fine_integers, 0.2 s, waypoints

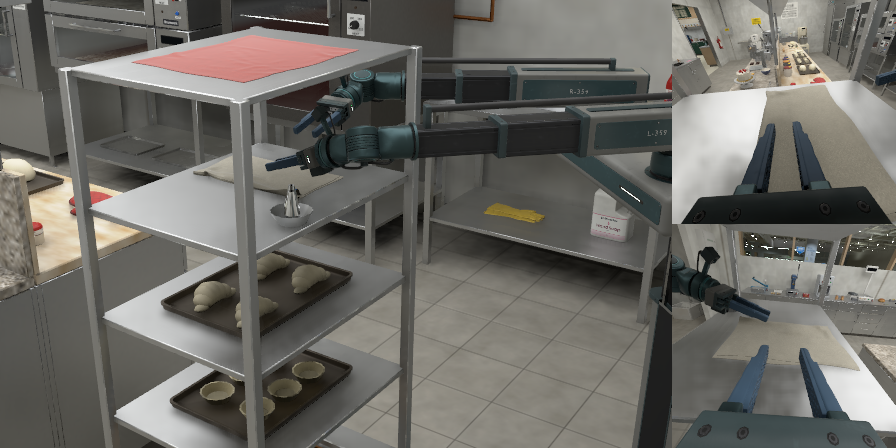R 817 -148 1387, 68 69 -26, 71 -70 0, 43. L 907 23 1365, 66 -67 -35, -71 -70 0, 24. Camera 1069 1814 1954, -15 -91 -38, -99 16 -1
81675,-14763,138704,-20070,-8317,-15432,4339,90651,2261,136478,20947,-8731,14526,2399

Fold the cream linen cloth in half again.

83750,-12461,137090,-19987,-8261,-15491,4339,92977,1310,134951,20870,-8711,14605,2399
